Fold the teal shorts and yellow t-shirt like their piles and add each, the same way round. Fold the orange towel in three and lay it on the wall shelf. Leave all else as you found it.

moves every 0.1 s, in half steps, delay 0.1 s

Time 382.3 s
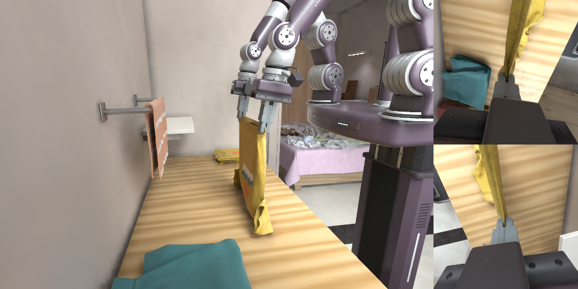C516 R521532465482598494403481486003e580427485 L530532405481598501597519514003e593429402

R526448502497500504500 L527448504500500504500
R527450504497500504500 L527448504500500504500
R525450505499500503500 L526448502
R524448503499500503500 L524448503501500502500
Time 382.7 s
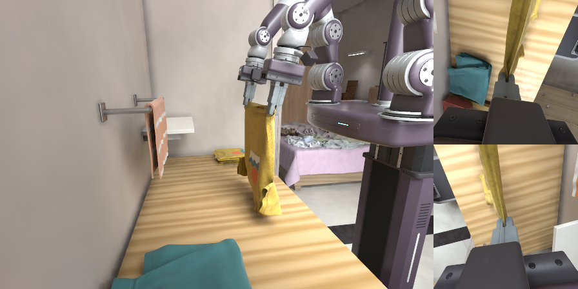C516 R527520466479597492403478486003e592423489 L536520406477597501596523515003e606424402

R524448503499500503500 L525450505502500504500
R524454503499500503500 L522452504500500504500
R514472502499500503500 L514472502
R504492500 L504492500
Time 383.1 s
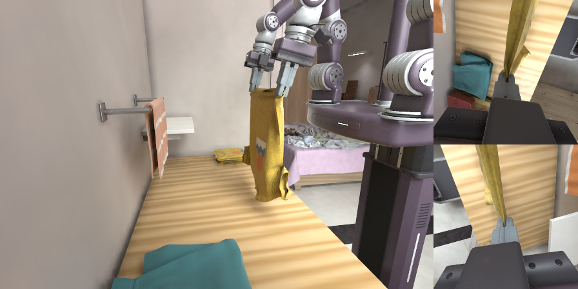C516 R532510467477597491404475486003e602421492 L541509407474597502596526515003e617422402

hold
hold
hold
hold
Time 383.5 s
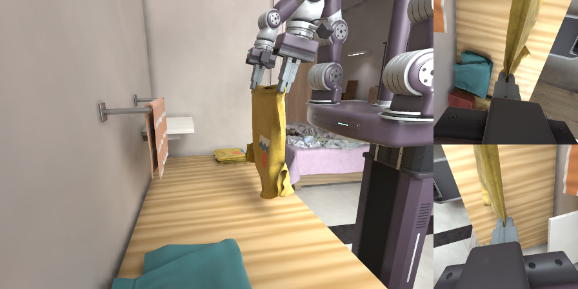C516 R532509467477597491404476486003e602421492 L541509406475597502596525515003e617422401

hold
hold
hold
hold
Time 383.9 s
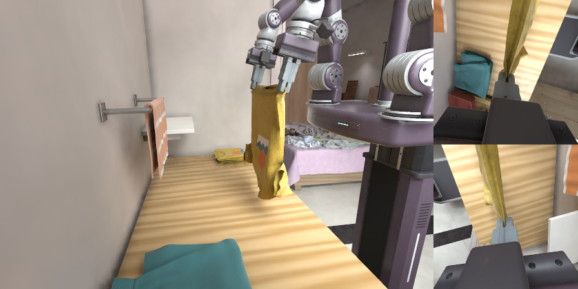C516 R532509467477597491404476486003e602421492 L541509406474597502596525515003e617422401

hold
hold
hold
hold
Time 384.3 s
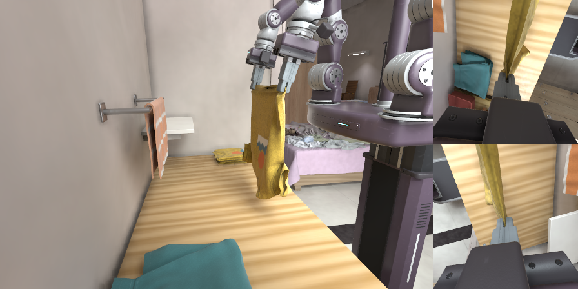C516 R532509467477597491404476486003e602421492 L541509406474597502596525515003e617422402

hold
hold
hold
hold
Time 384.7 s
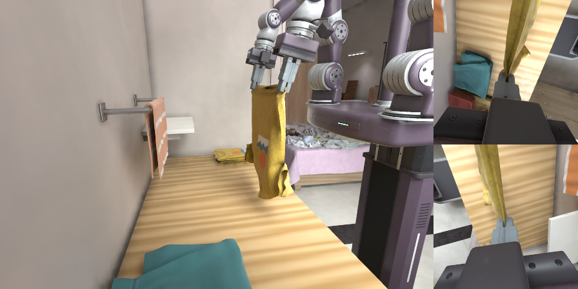C516 R532509467477597491404476486003e602421492 L541509406474597502596525515003e617422402

hold
hold
hold
hold
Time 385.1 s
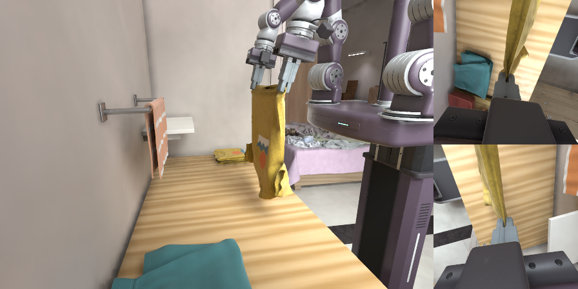C516 R532509467477597491404476486003e602421492 L541509406474597502596525515003e617422402

hold
hold
hold
hold
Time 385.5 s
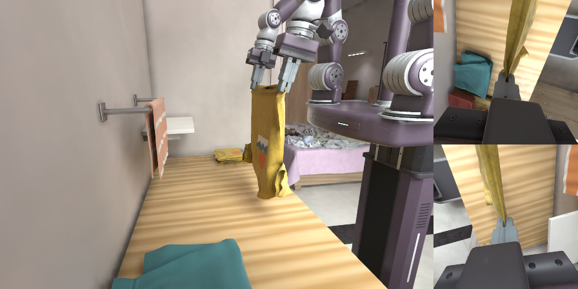C516 R532509467477597491404476486003e602421492 L541509406474597502596525515003e617422402

hold
hold
hold
hold
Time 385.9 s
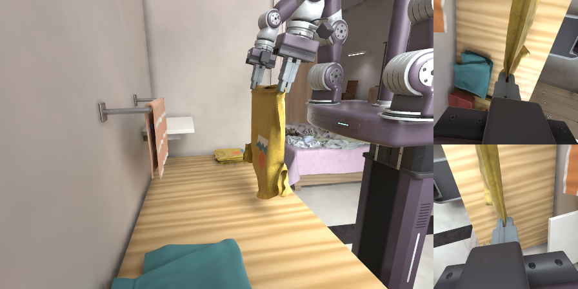C516 R532509467477597491404476486003e602421492 L541509406474597502596525515003e617422402

hold
hold
hold
hold
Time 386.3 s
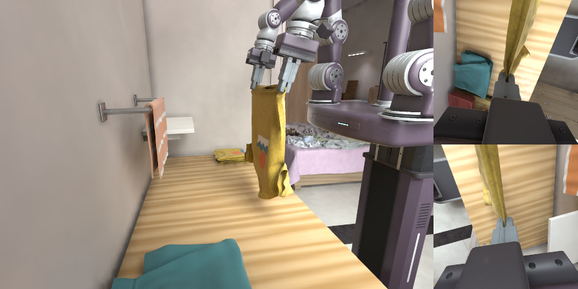C516 R532509467477597491404476486003e602421492 L541509406474597502596525515003e617422402

hold
hold
hold
hold
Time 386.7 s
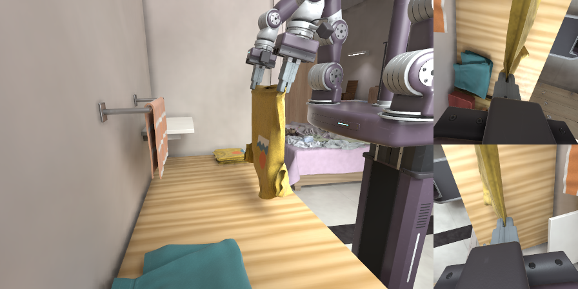C516 R532509467477597491404476486003e602421492 L541509406474597502596525515003e617422402

hold
hold
hold
hold
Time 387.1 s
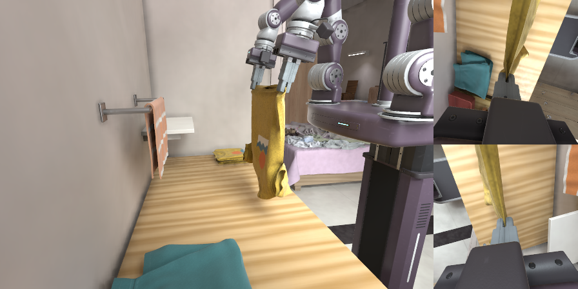C516 R532509467477597491404476486003e602421492 L541509406474597502596525515003e617422402

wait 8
R522506504502500495500 L522506504500500496500
R544508506503500489500 L544510506501500488500
R554510508504500487500 L552510509499500485500e515494499
R552510509504500487500 L552510509499500485500
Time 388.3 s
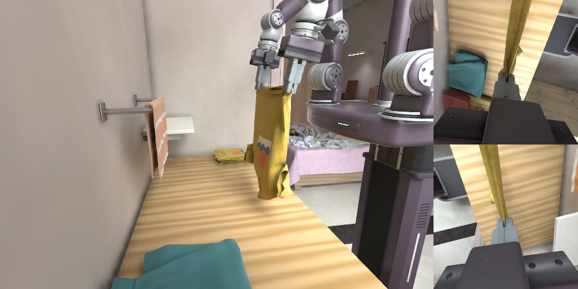C516 R539510468483598493403482486003e605420493 L548510408481598501597519515003e620422401

R549512508504500487500 L551510507501500484500
R551512507505500484500 L550512505501500484500
R546516506506500486500e505502502 L546516506499500485500e502492499
R539522505505500488500 L539522507498500488500
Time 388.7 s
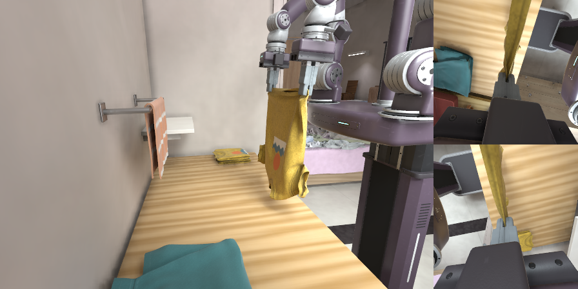C516 R550513469493600497401492485003e608420495 L559513409492600501599508515003e622421401

R535526507503500489500 L535526507498500488500
R534526505503500489500 L532526506498500488500
R520526503 L520528503
R504528500501500497500 L504530500501500497500
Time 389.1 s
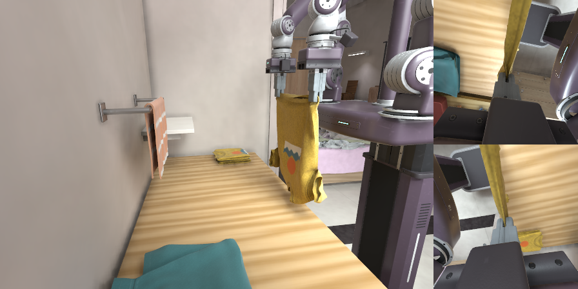C516 R556518470499600500401499485003e607421494 L566518411499600500599501515003e621421401

R496532500 L496530497
R493532499 L492530497
R483530498 L483530498
R473530496 L473530496
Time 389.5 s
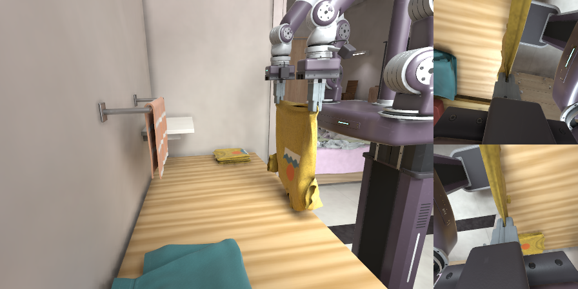C516 R554525470500600500401500485003e601421491 L563525410500600500599500515003e614421402

R469530496 L469530496
R466530495 L466530495
R469530496 L468530494
R469530496 L469532496
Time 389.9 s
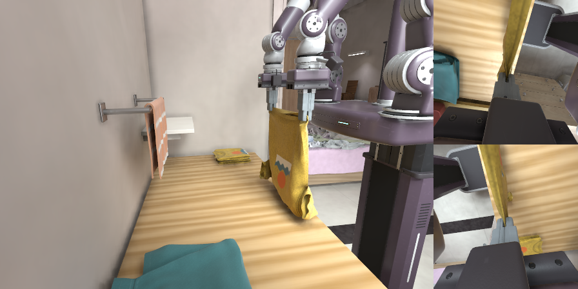C516 R547531469500600500401500485003e591423487 L556530409500600500599500515003e604424403

R468530494 L469532496
R468532494 L468530494
R469530496 L468530494
R469530496 L469530496
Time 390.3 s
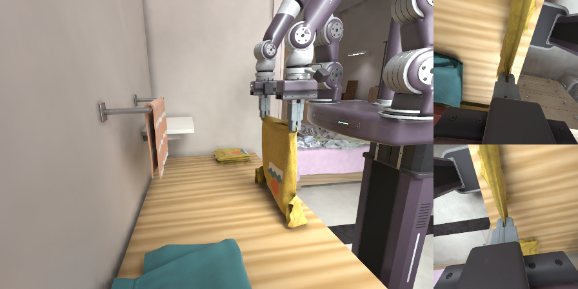C516 R539538468500600500401500485003e581427484 L548538408500600500599500515003e593427404

R469530496 L469530496
R469530496 L469530496
R469532496 L466532495
R468536494 L466534495
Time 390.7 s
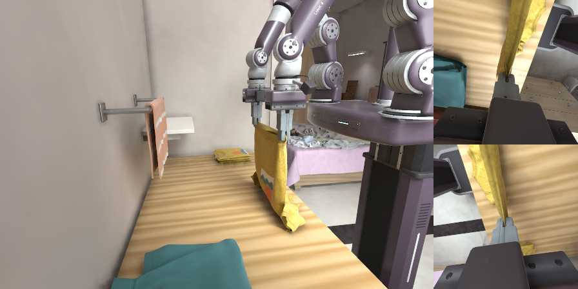C516 R532544467500600500401500485003e572432482 L540544407500600500599500515003e584432404

R466536495499500503500 L468536494499500503500
R466536495 L468536494500500504500
R466536495499500503500 L469536496
R466536495 L467536497
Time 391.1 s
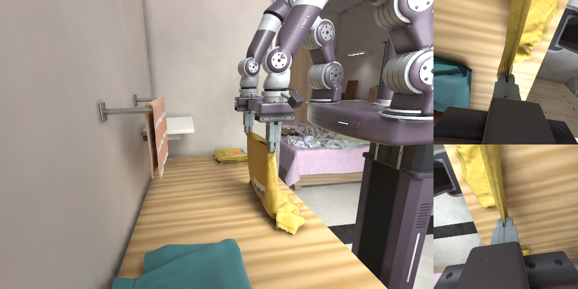C516 R525551466499600499401499485003e564438479 L534551406499600500599501515003e575438404

R469536496499500503500 L466536495
R469536496 L466534495499500503500
R468534494499500503500 L468534494500500504500
R468534494 L468536494
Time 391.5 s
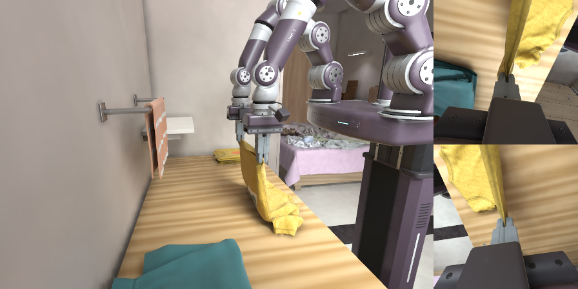C516 R516559464498600499401498485003e556445477 L525559404497600500599503515003e567445403

R469536496499500503500 L466536495
R467536497 L466536495499500503500
R466534495499500503500 L469534496
R468534494 L469534496
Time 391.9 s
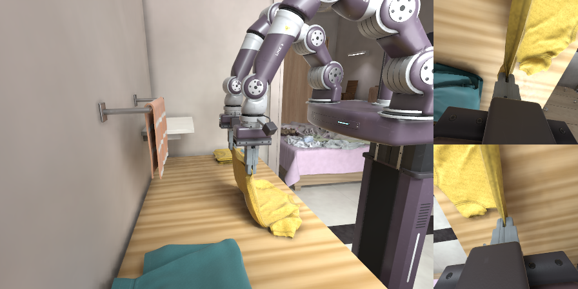C516 R508567463497600498401497485003e549452476 L517567403496600500599503515003e560452403

R468536494500500504500 L468534494502500504500
R466536495 L468536494
R466534495 L468534494499500503500
R469534496 L467534497
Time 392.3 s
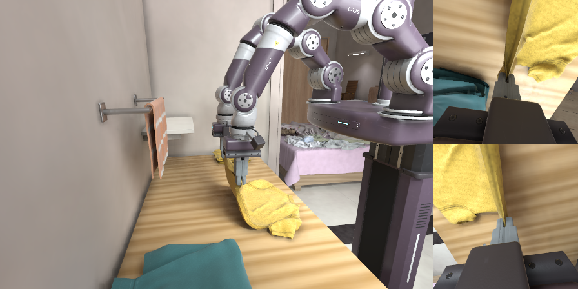C516 R501573462496600499401495485003e543461475 L511573402495600500599504515003e555461402

R471534497 L470534498499500503500
R473532496499500503500 L473534496
R473532496 L475532495
R473532496 L473532496
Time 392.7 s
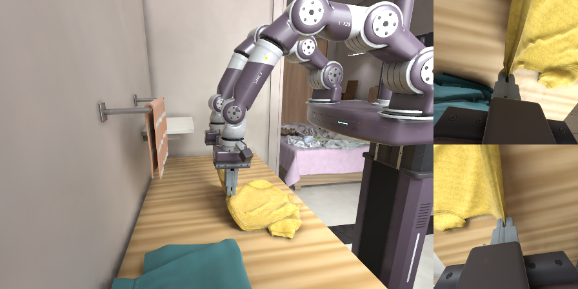C516 R495581461495600498401495485003e539469474 L504581401495600500599505515003e550469401

R473532496 L474532498
R475532495 L474532498
R476532497 L473532496
R474534498 L475532495
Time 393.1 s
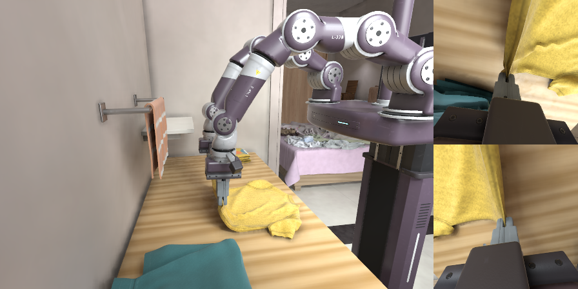C516 R489588460495600498401495485003e535478474 L498588400495600500599505515003e546479401

R473534496 L473532496
R473532496 L474534498
R475532495 L473534496
R476534497 L475532495
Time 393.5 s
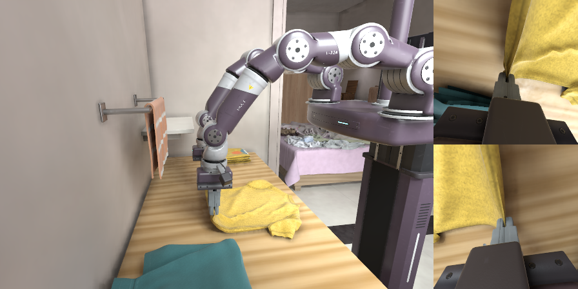C516 R483595459495600498401495485003e533489473 L492595399495600500599505515003e544489400

R476530497 L476530497
R476528497 L478528496
R478526496e490544498 L478526496e492542497
R478524496 L478524498
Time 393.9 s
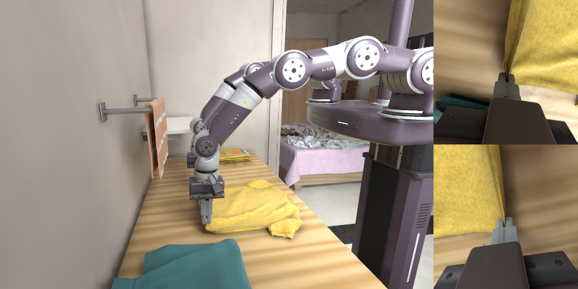C516 R477601458495600498401495485003e531499473 L486601398495600500599505515003e542499400

R487516498 L487516498
hold
hold
hold
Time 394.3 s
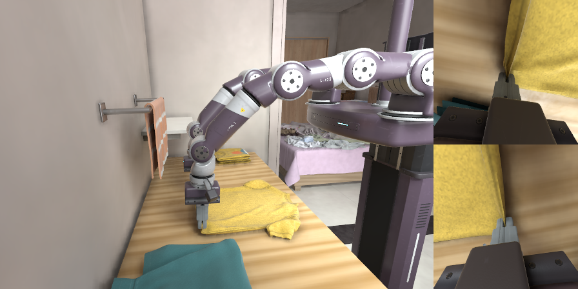C516 R475603458494600498401494485003e531503473 L484603398494600500599506515003e542503400

hold
R490514498 L488512499
R483522498502500499500 L481522499
R487516498 L487518498500500500500
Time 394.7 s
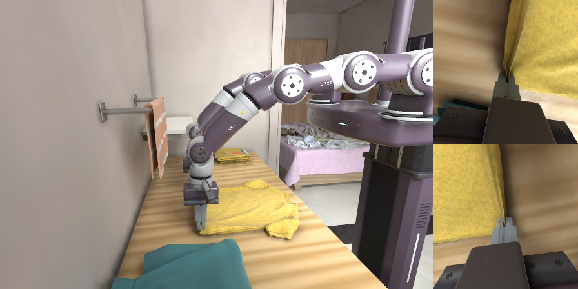C516 R473605458495600499401495485003e531509473 L482605398495600500599505515003e542509400

L497506499500500500500
hold
R503502501
hold
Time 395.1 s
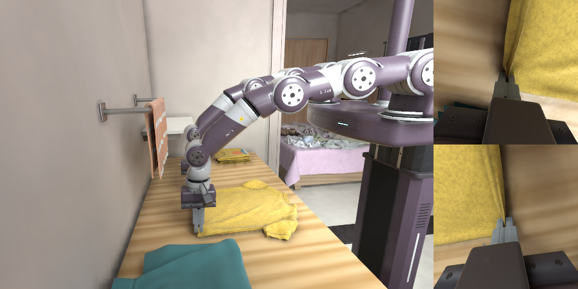C516 R472606458495600499401495485003e531511473 L482606398495600500599505515003e542511399

hold
hold
R498498501497500499540 L497498499500500500540
R494498501497500499540 L493498499501500502540
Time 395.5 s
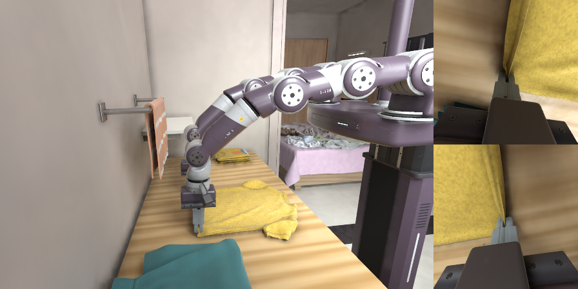C516 R472606458495600498401495485015e531512474 L481605398495600500599505515018e542511399

R493498499497500504540 L493498499500500504540
R496494500499500507516 L496494500499500507516
R501486502499500507500 L502486499499500507500
R507478501498500505500 L507480501498500505500
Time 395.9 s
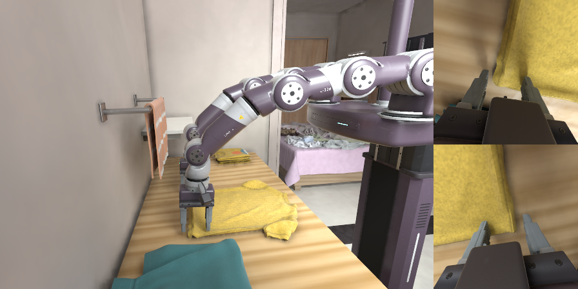C516 R471604458492600497402491485060e531508474 L480604397491600500598509515060e542507399

R512468505498500505500 L512468498500500504500
R515458508 L516458496
R519454510501500502500 L520454494499500503500
R519456510501500502500 L522456495499500503500
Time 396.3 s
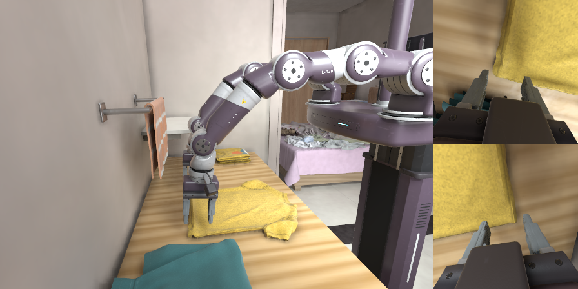C516 R474596459488599497402488485060e531493474 L483595397488599500598512515060e542493399

R517456511499500503500 L521456496
R520456512 L522456495500500500500
R529460517 L534460491
R542468523500500496500 L545468488501500497500
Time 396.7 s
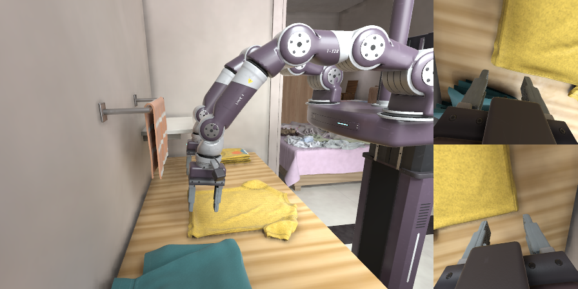C516 R478586462487599496402486485060e533480476 L488586395486599499598514515060e545480398

R545470526502500495500 L550470488500500496500
R546470528502500495500 L552470487499500494500
R546470528502500495500 L552470487501500493500
R548470527501500493500 L553470488501500493500
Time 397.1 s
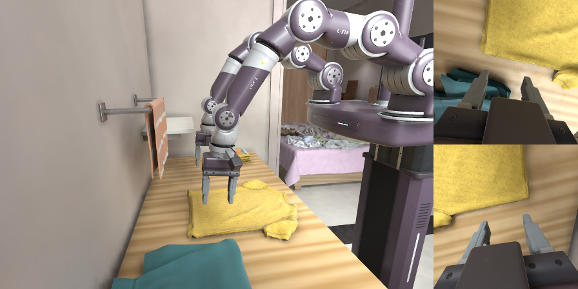C516 R488579468490599497402489485060e537469479 L499579393489599500598511515060e549469396

R547470525502500495500 L554470487499500494500
R547470525502500495500 L553470486499500494500
R546470528503500494500 L552470487501500493500
R546470528503500494500 L552470487
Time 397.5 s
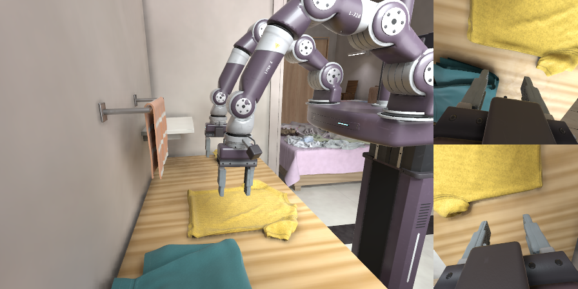C516 R498572474493600498401493485060e542459482 L510572390493600500599507515060e555459395

R546470528501500493500 L552470487500500496500
R548470527501500493500 L552470487499500494500
R545470526 L553470488501500493500
R545470526502500495500 L553472488501500493500
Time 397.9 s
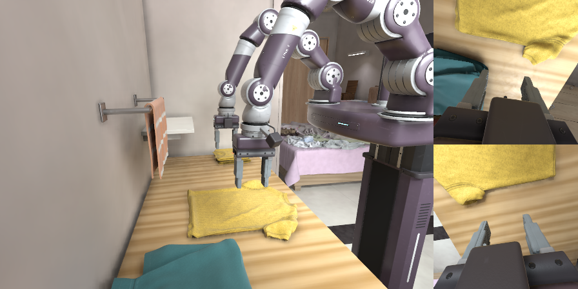C516 R508565480496600499401496485060e548451486 L521565387496600500599504515060e562451393

R548470527502500495500 L553470486499500494500
R542474525502500495500 L549472486499500494500
R526484516 L530484493
R509496504501500497500 L510496497
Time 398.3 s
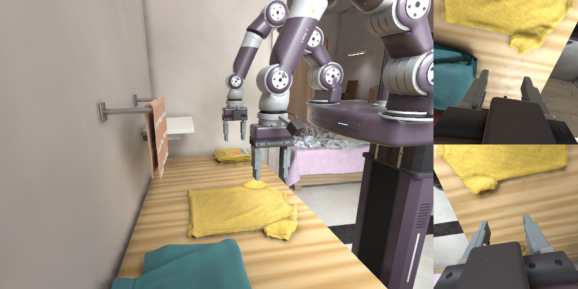C516 R516560485499600499401499485060e553444489 L531559385499600500599501515060e568444392

hold
hold
hold
hold
